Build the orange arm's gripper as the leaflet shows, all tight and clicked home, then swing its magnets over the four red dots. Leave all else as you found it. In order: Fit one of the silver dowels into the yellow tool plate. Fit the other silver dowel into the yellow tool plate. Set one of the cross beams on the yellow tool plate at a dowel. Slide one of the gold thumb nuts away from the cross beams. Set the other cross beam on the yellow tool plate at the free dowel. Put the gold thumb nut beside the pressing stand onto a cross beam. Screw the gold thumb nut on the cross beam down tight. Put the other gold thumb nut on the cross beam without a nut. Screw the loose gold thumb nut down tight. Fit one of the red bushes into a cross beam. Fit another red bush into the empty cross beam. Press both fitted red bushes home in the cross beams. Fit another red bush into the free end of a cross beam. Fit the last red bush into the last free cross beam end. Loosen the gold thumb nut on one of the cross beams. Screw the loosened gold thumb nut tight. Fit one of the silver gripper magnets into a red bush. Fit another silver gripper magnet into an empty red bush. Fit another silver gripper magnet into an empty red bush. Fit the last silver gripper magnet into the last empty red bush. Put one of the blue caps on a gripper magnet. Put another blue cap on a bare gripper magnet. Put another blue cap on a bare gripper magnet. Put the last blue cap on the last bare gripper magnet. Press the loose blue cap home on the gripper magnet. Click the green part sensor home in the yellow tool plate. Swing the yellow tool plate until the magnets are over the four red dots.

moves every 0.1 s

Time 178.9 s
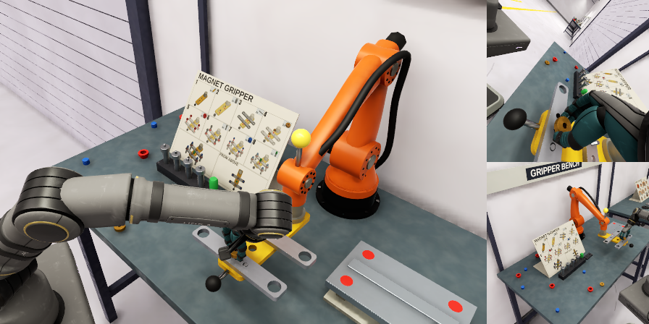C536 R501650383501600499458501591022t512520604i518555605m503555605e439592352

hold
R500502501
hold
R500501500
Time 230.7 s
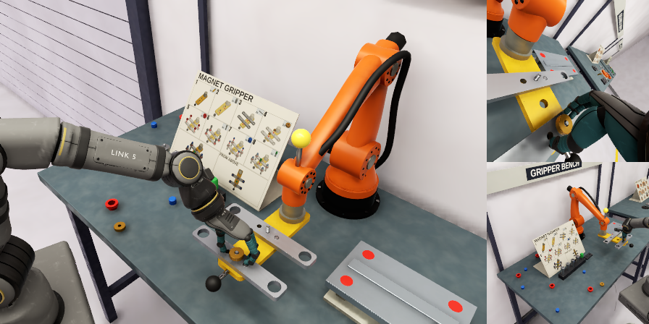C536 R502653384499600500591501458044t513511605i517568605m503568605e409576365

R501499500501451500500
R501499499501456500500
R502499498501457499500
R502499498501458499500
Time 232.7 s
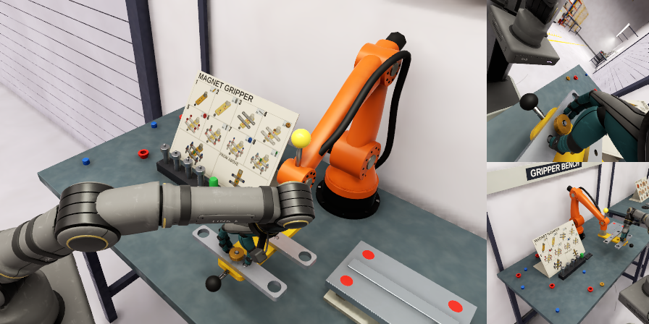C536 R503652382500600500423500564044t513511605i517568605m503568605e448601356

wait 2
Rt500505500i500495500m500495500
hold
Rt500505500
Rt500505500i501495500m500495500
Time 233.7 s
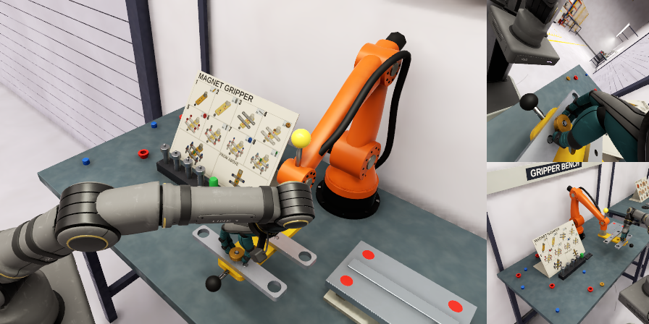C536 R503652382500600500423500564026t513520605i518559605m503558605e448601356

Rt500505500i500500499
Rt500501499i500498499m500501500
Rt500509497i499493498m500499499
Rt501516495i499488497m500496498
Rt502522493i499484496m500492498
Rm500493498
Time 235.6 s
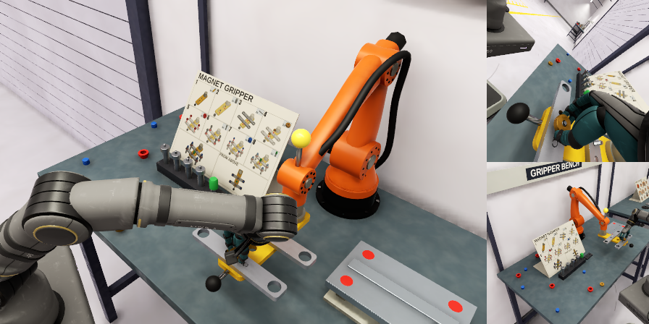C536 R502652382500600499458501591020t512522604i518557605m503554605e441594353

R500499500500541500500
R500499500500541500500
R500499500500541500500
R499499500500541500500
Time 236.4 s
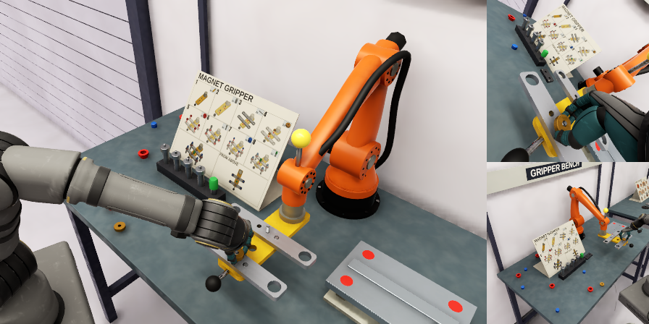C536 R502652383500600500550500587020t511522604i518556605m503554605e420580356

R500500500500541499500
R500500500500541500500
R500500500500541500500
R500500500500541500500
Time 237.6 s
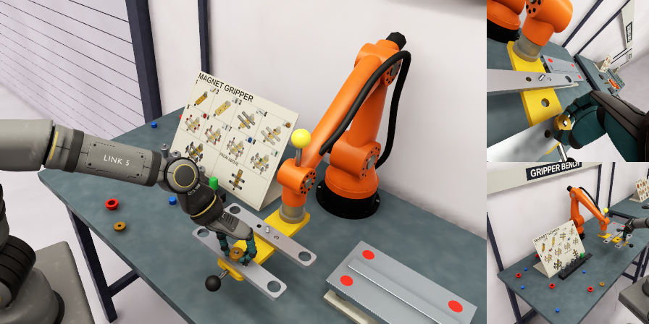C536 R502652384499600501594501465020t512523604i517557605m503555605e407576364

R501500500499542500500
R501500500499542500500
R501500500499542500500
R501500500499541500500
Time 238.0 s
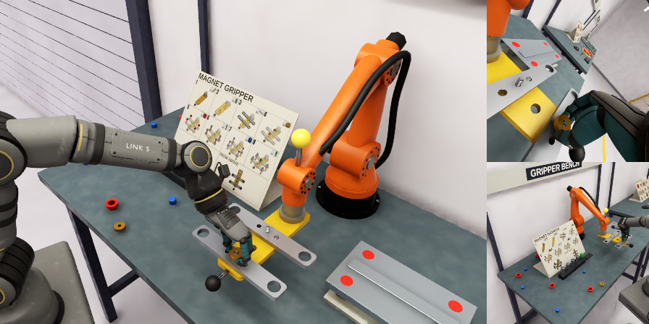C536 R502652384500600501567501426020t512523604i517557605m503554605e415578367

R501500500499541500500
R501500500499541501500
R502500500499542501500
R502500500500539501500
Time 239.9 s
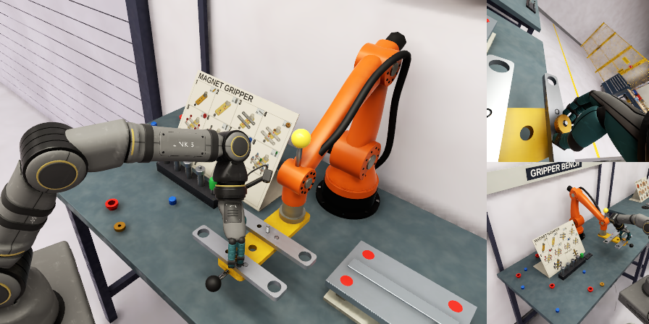C536 R503652384500600501501501400036t512516604i518565606m503564605e432587374

Rm501504500
hold
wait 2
R501501500
R501501500500496500500
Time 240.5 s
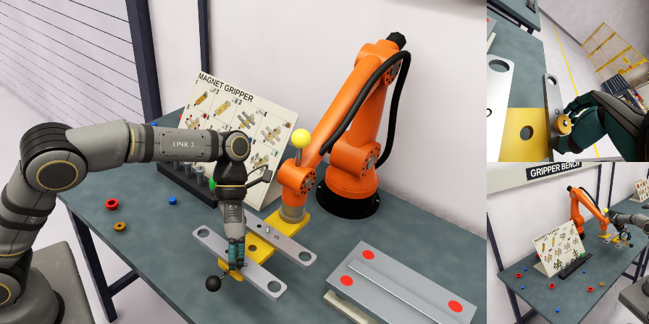C536 R503653384500600501501501400044t513511604i518568606m504568605e432587374

R501501500500486500500e492493493
R500499499500472500500
R500499499500457500500
R500498499500446500500
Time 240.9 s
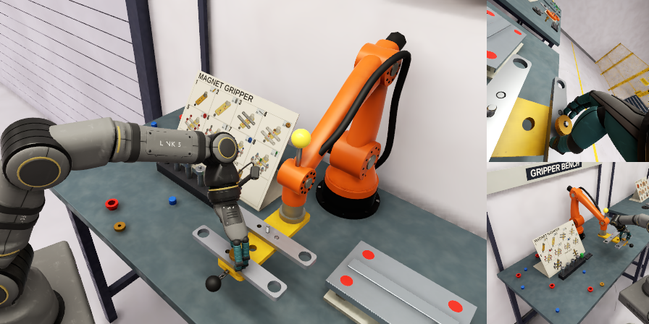C536 R503653384499600500526501404044t513511604i518568606m504568605e427583371

R500498500500439500500
R499498500500437500500
R499499501500437500500
R499500501501440500500
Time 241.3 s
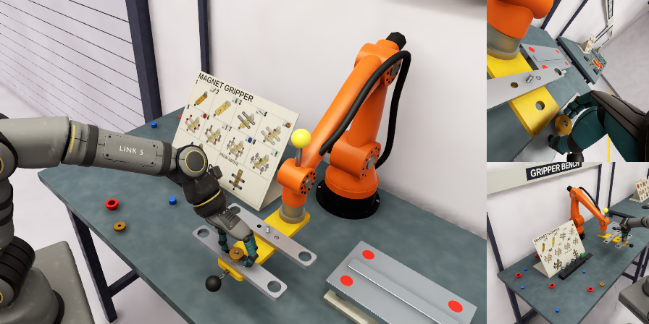C536 R502653384498600499588501452044t513511604i518568606m504568605e412577366

R500500500501446500500
R501500499501452499500
R502499499501456499500
R502499498501457499500
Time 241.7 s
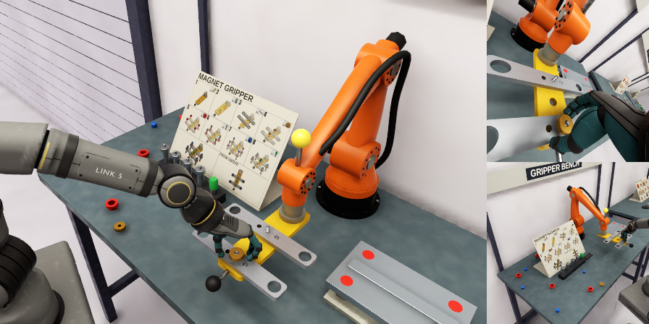C536 R501653384499600499600501506044t513511604i518568606m504568605e406575364

R503499499501458499500
R503499499501454500500
R503500500501447500500
R502499500501440500500
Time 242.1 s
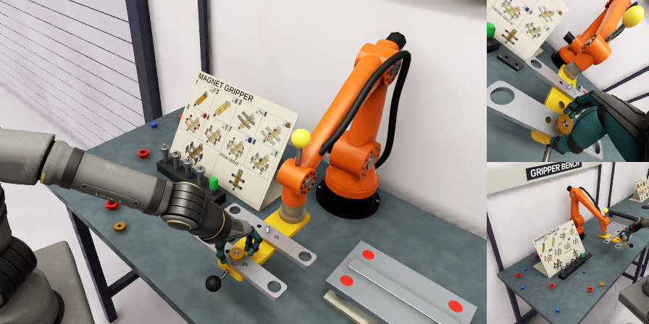C536 R501653383499600499582502557044t513511604i518568606m504568605e409576361

R501499501501437499500
R501499501501436499500
R500500500501436500500e548523478
R500500499501436500500
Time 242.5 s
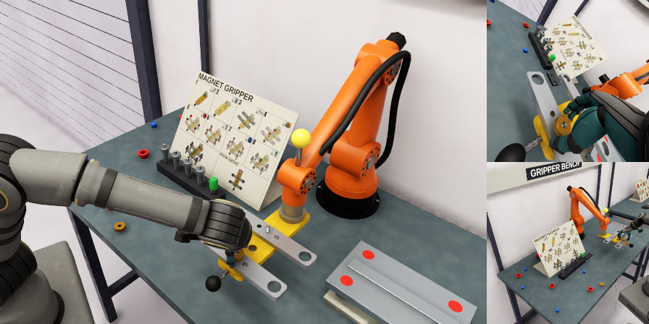C536 R502652383501600499532501595044t513511604i518568606m504568605e423581356

R500500498500436501500
R501500499500436501500
R501500499500437501500
R501500500500443501500
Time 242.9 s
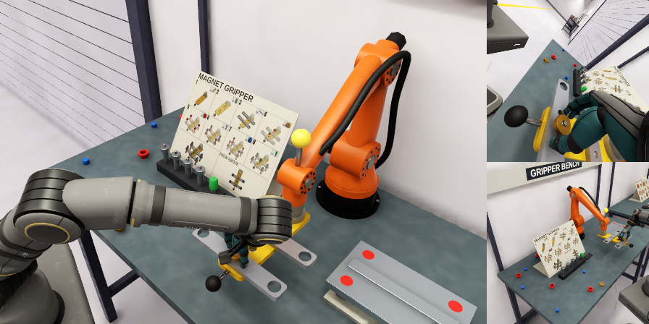C536 R502652382501600500460500592044t513511604i518568606m504568605e440592352

R500501500500452500500
R500501500499467500500
R500501500499482500500
R500500500
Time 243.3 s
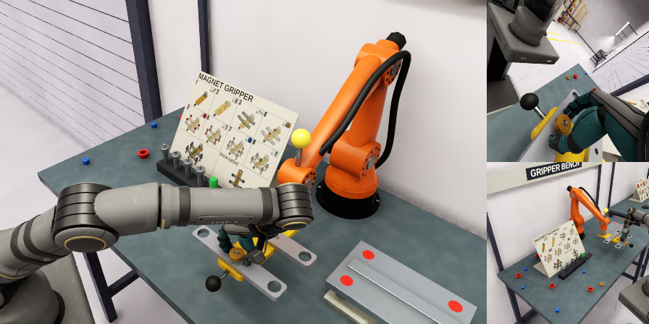C536 R503653382501600500424501565044t513511604i518568606m504568605e448601355

hold
hold
R500499500500500500500t500504500i500497500m500497500
Rt500506500i500495500m500495500
Ri500494500m500495500
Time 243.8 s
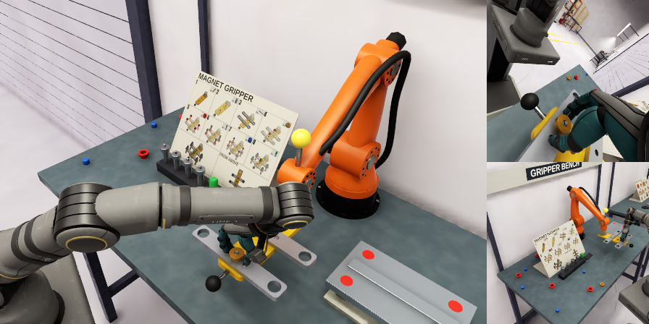C536 R503652382501600500423501564037t513515604i518565606m504565605e448601356

Rt500505500i500494500m500495500
Rt500504500i500493500m500495500
Rt500504500i500493500m500495500
Rt500504500i500493500m500495500
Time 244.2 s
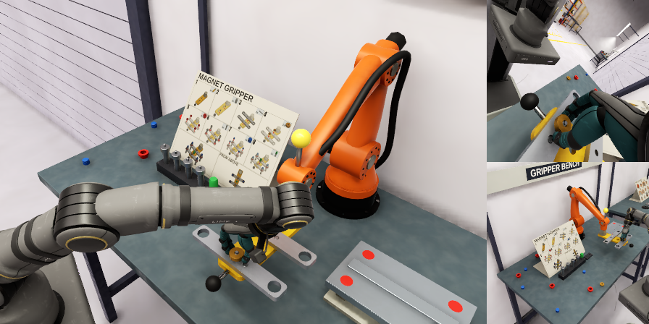C536 R502652382501600500423501564027t513519605i518558606m504559605e448601356

Rt500504500i500498499m500495500
Rt500504500m500495500
Rt500501500i500497499m500499500
Rt500508498i500490498m500498499
Rt501515496i499485497m500496498
Rm500495498
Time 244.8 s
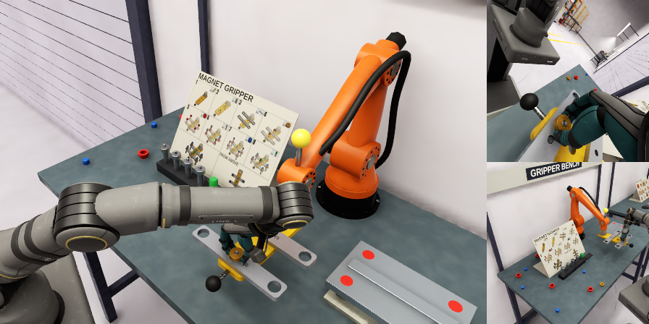C536 R502652382501600500423501564022t513522604i518557606m503556605e448601356

Rt501516495i499485496m500495498
hold
Rt501517495i499484495m500495498
Ri499484495
Rt502518495
R501500500500501500500
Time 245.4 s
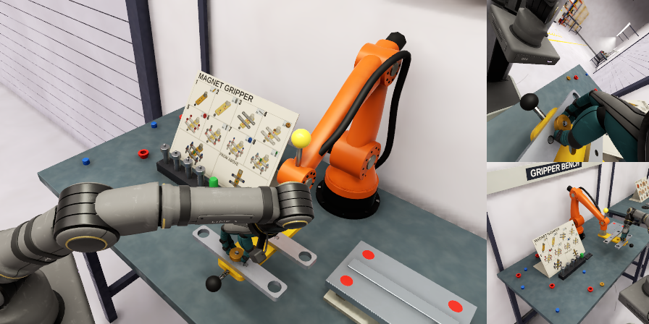C536 R502652382501600500423501564021t513522604i518557606m503555605e448601356

R501500500500505500500t502519494
R500500500500512500500i500483495
R500500500500521500500i499483494
R500500500500528500500t502520493m501495498
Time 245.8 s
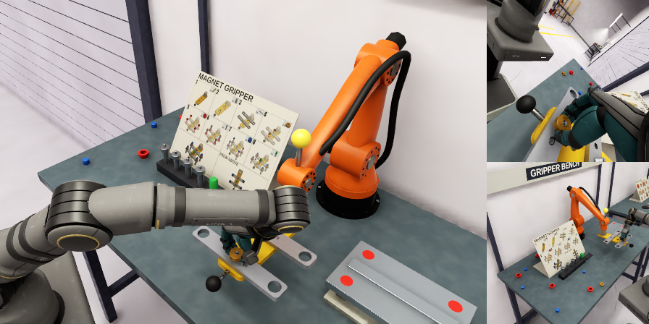C536 R502653382500600500434501575021t511522604i518556606m503555604e446599354

R500500500500532500500t504520493i498483494
R500500499500534500500t504521493
R500500499500535500500i499483494
R500500499500535500500
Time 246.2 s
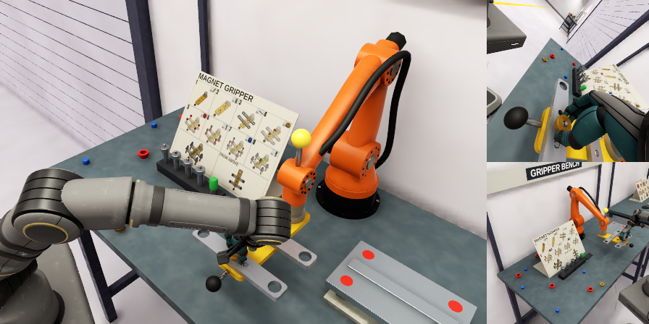C536 R502653382500600500463500593021t511522604i518556606m504555604e439592352

R500500499500535500500
R500500500500535500500
R500499500500535500500
R500499500500534500500t506522493
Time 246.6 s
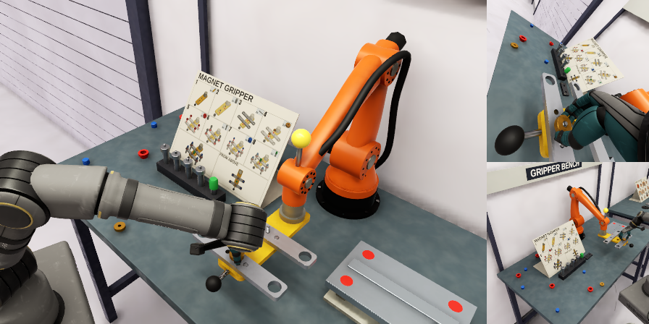C536 R502653382500600500507501600021t511522604i517556606m504555604e430585352

R501499500500534499500
R501499500500534499500
R500499500500535500500
R500499501500535500500
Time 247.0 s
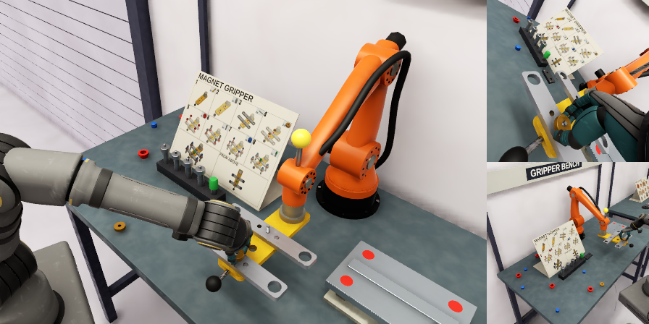C536 R502653383500600500545500589021t512522604i517556606m504554604e421580355

R500499501500535500500
R500499500500534500500
R500499501500534500500
R500499501500533500500
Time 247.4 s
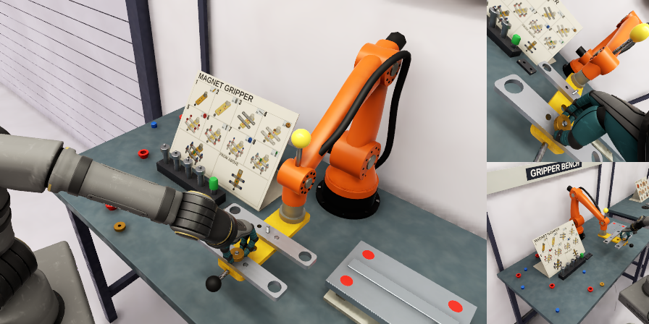C536 R502653383499600500577501564021t512522604i517556606m504554604e413577359

R500499501500529499500
R500499501500523499500
hold
R501499501500506500500
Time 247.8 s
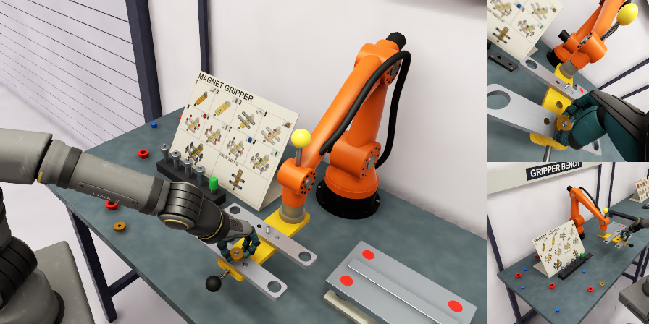C536 R502653383500600500590500543021t512522604i517556606m504554604e408576362

hold
hold
hold
R500499501499506500500
R500500501499512500500
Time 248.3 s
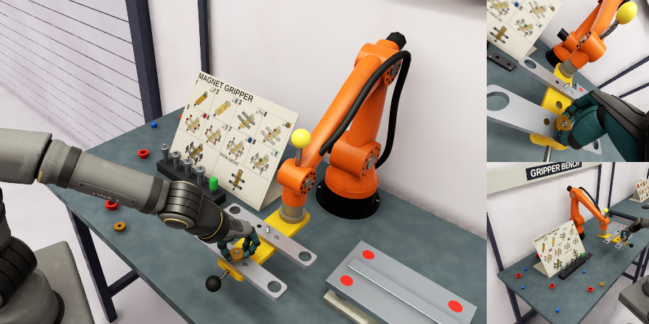C536 R502653383500600500591500542021t512522604i517556606m504554604e408576362

R500500500499521501500
R500500500500528501500
R500500501500533501500
R499500501500535500500
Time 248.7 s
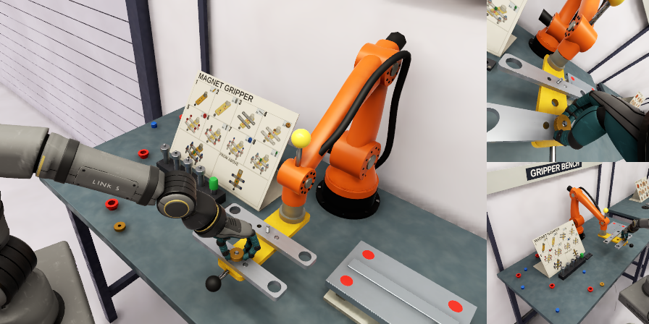C536 R502653383499600500598501520021t512522604i517556606m504554604e406575363

R500500501500535500500
R500500500500535499500
R500500500499535499500
R500500500499535499500
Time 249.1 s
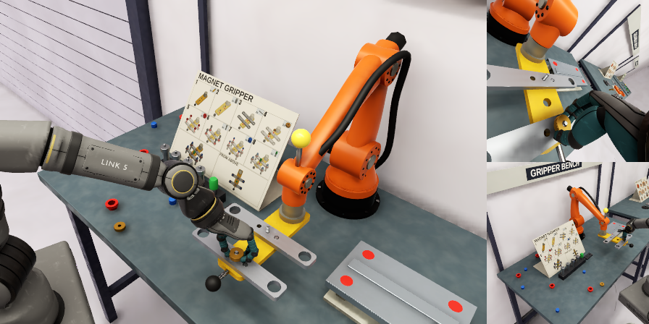C536 R502653383499600501597501475021t512522604i517556606m504555604e407576364

R500500500499530500500
R500500500499524500500
R500500500499515500500
Rt505522492m500496499
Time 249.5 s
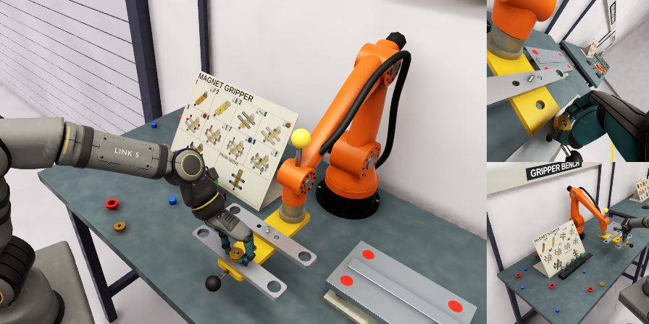C536 R502653383500600500586500449021t513522604i517556606m504555604e411577366

hold
hold
hold
R501500500500505500500
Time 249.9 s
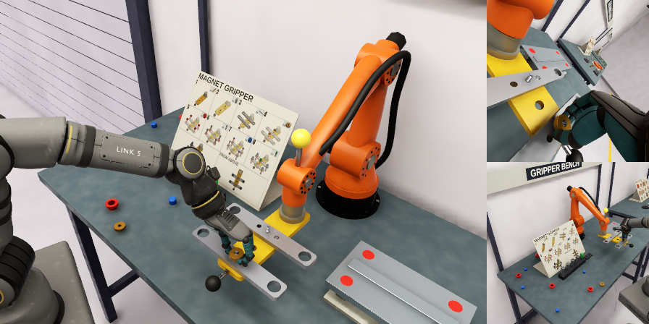C536 R502653383500600500584500446020t513523604i517556606m503555605e411577366

R501500500500512500500
R501500500500521500500
R501500500500528500500
R501500500500532500500
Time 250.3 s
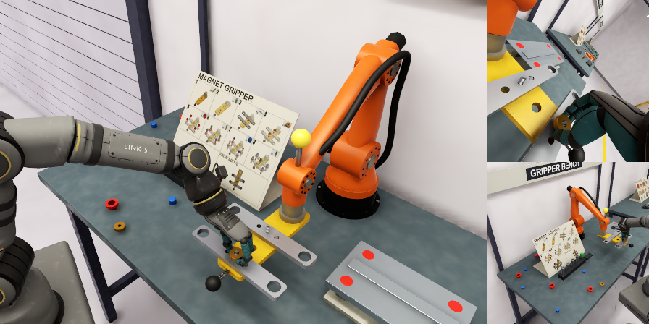C536 R502653383500600500572500431020t513522604i517556606m503555605e415578367

R501500500500534500500
R502500500500534500500
R502500500500535500500
R502500500500535500500e529516507
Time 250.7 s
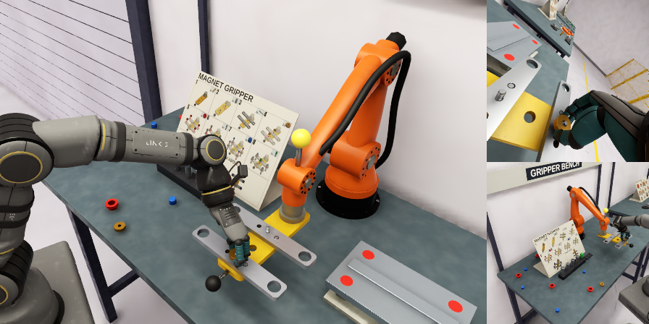C536 R502653383500600500540500408021t513522604i517556606m503555605e423581370

R502500500500534500500
R502500500500529500500
R501500500500523500500
R501499500500514500500
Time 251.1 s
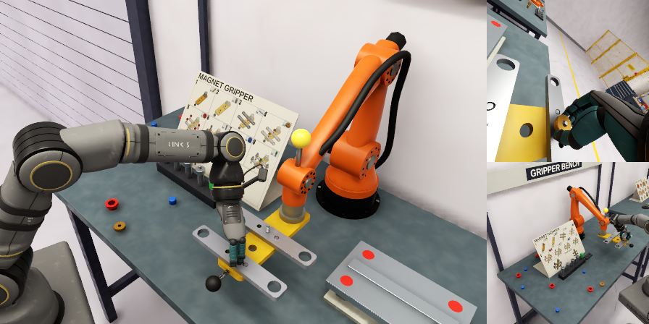C536 R503653383500600500506500400021t513522604i517556606m503555605e431586372

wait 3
Rt503516495i500486496m500497499
Rt501506499i500495499m500499500
Rt500499500i500501500m500501500
Rt500499500i499501500m500501500
R501500500t500498500i499502500m500502500
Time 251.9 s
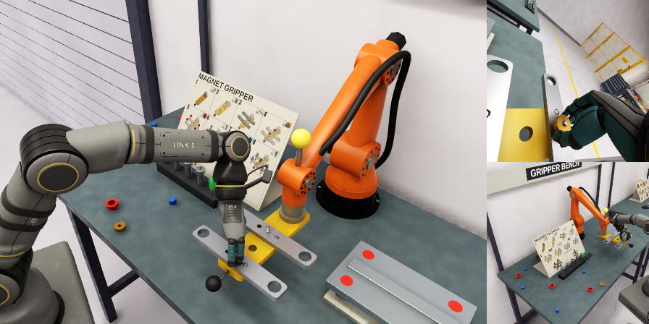C536 R503652383500600500500500400024t512520604i517558606m503556605e432587373

Rt500498500i500502500m500503500
Rt501495500i500506500m500506500
Rt501491500i500509499m500511500
Ri500508499m500509500
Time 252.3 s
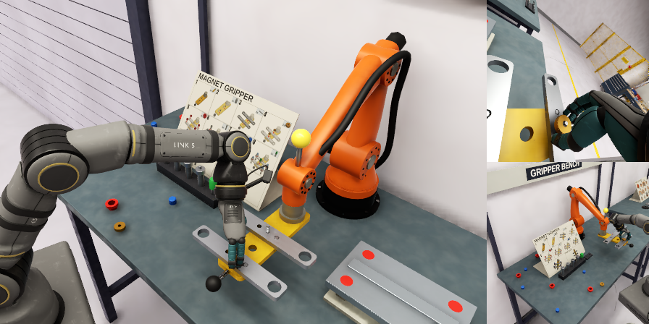C536 R503653383500600500501500400038t513514604i517565606m503564605e432587373

Rt500495500i501504499
hold
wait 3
R500500500501498500500
R500500500500490500500
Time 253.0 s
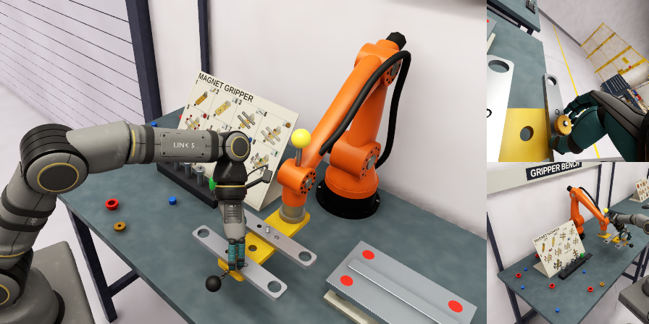C536 R503653383500600500502500400044t513511604i518567605m503568605e432587373

R500500500500479500500
R501500500500463500500
R501500500500449500500
R500500500500441500500
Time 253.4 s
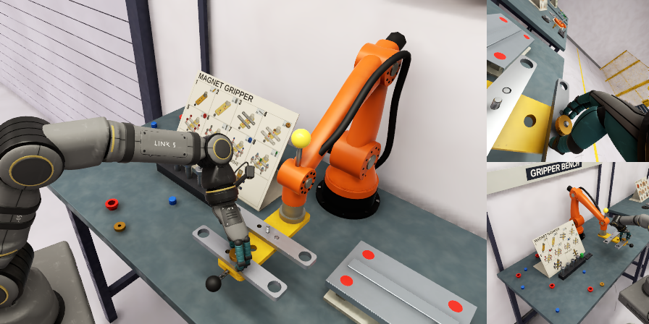C536 R503653384500600500535500406044t513511604i518567605m503568605e425582370

R499500500500437500500
R499500500500437500500
R499500500500438500500
R499499500501443500500
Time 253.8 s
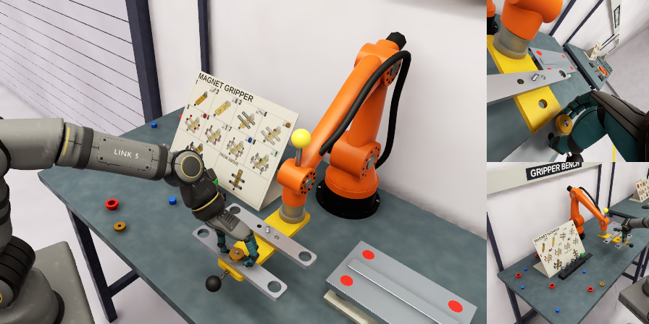C536 R502653384499600499592501461044t513511604i518568605m503568605e411577365

R500500500501449500500
R501499499501454500500
R502499499500457499500
R503499499500459499500
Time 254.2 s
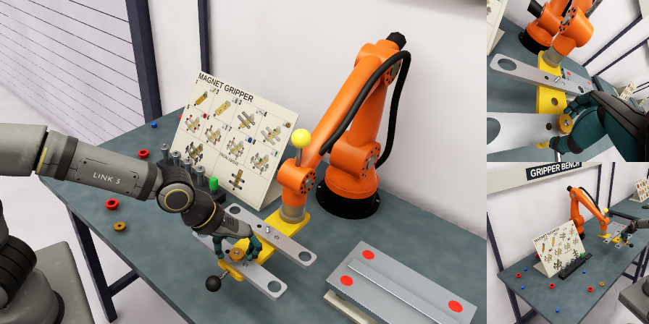C536 R501653384499600499599501513044t513511604i518568605m503568605e406576363

R503499499500458499500
R503499500501452500500
R502499501501444500500
R501499502501438500500
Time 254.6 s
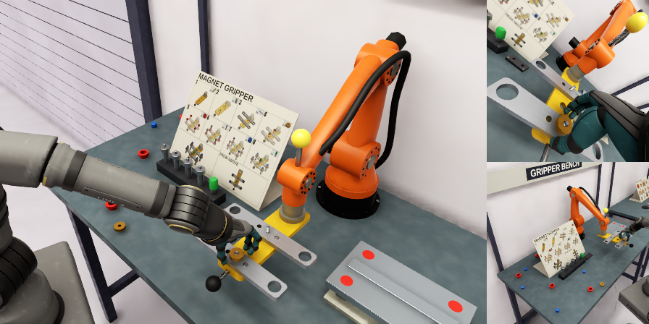C536 R501653383499600499577502564044t513511604i518568605m503568605e411577361

R501499501501436499500e542514478
R500500500501436500500
R500500500501436500500
R500500500501436501500
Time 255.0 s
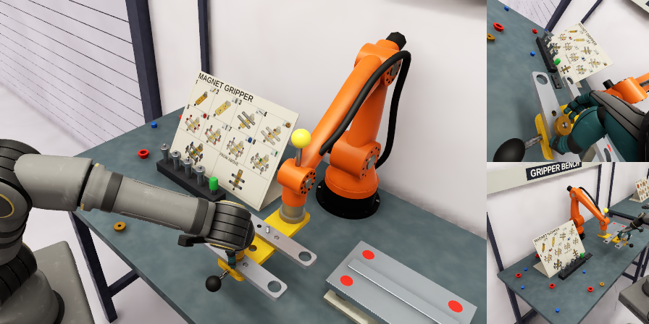C536 R502653383501600499515501599044t513511604i518568605m503568605e425582354

R501500500500436501500
R501500499500437501500
R501500498500439500500
R500501499500447500500
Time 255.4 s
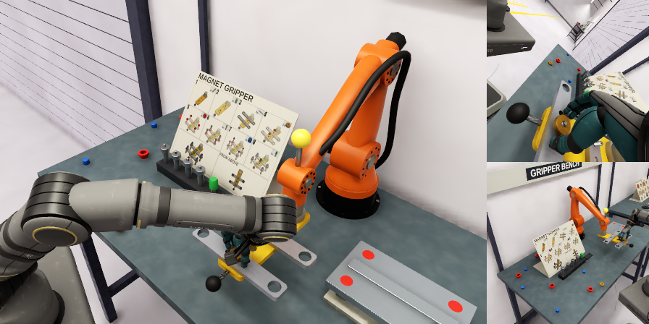C536 R502652382501600500445500584044t513511604i518568605m503568605e441594352

R500501500500458500500
R500501500499475501500
R500500500499488500500
hold
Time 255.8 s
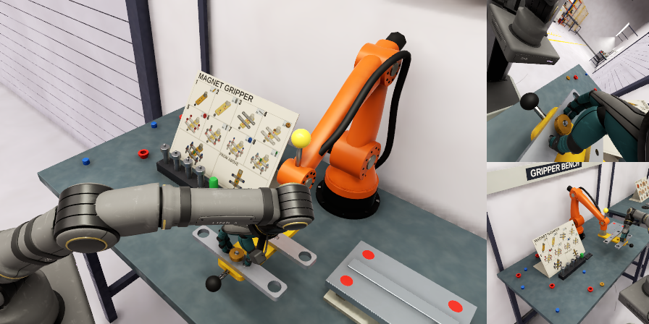C536 R502653382501600500423500564044t513511604i518568605m503568605e448601355

hold
hold
Rt500503500i500497500m500497500
Rt500506500i500495500m500495500
hold
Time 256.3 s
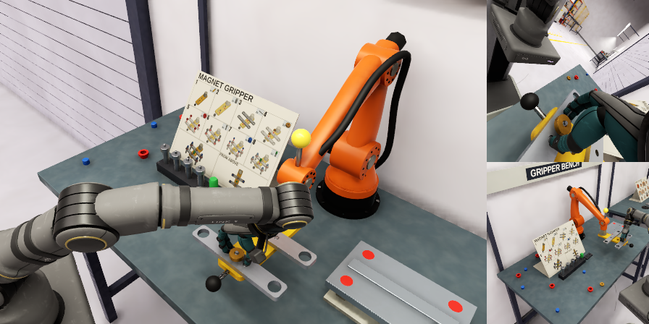C536 R502653382501600500423501564042t513512604i518566605m503567605e448601356

Rt500505500i500495500m500495500
Rt500504500i500496500m500495500
Rt500504500i500496500m500495500
Rt500504500i500496500m500495500
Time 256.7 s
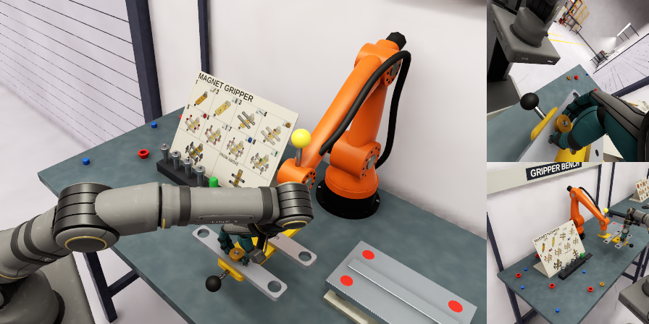C536 R502653382501600500423501564029t513518604i518560605m503560605e448601356

Rt500504500i500496500m500495500
Rt500504500i500496500m500495500
Rt500499500i500501500m500495500
Rt500507498i500496499m500499499
Rt501516495i499491497m501497498
hold
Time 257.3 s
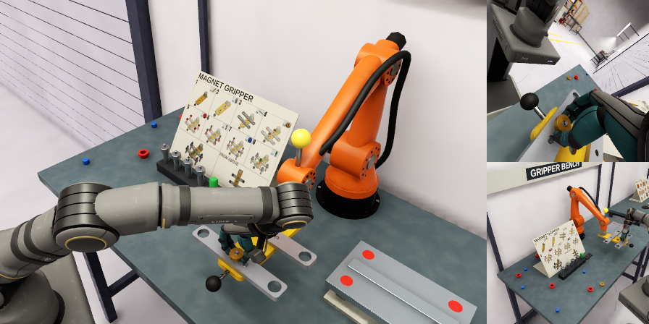C536 R502653382501600500423501564022t513522604i518557605m503556605e448601356

Rt501514496m501496498
Rt501514497i500490498m500495499
Rt501515496
hold
Rt501516495i499489497m500495498
R500500500500501500500
R500500500500505500500t501517495
R500499500500512500500
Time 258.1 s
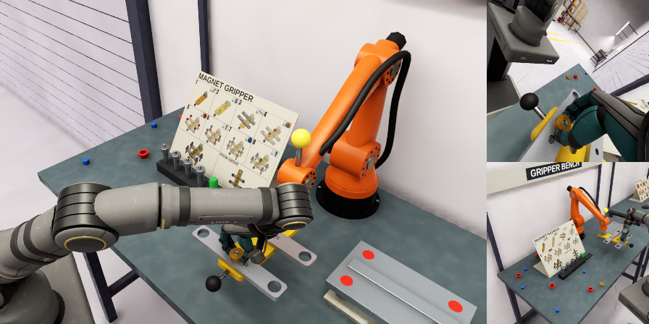C536 R502653382501600500425501566021t513522604i518557605m503555605e448601355

R500499500500521500500i500488497
R499499500500528500500t502518495m501495498
R499500500500533500500
R500500500500535500500t503519494i499488496
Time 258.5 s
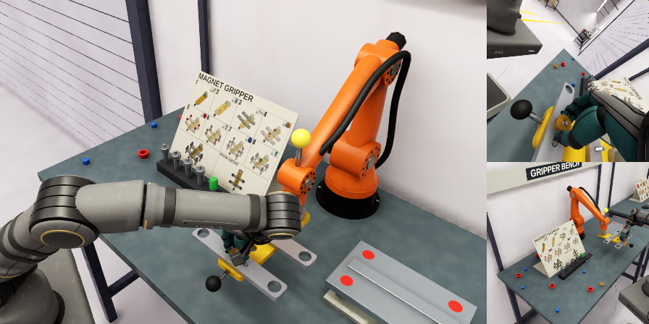C536 R502653382501600499449501586021t511522604i519556605m504555605e443595353

R500500500500535500500t504520493m500494498
R500500500501535500500t505521493i498488496
R500500500501535500500
R500499500500536500500
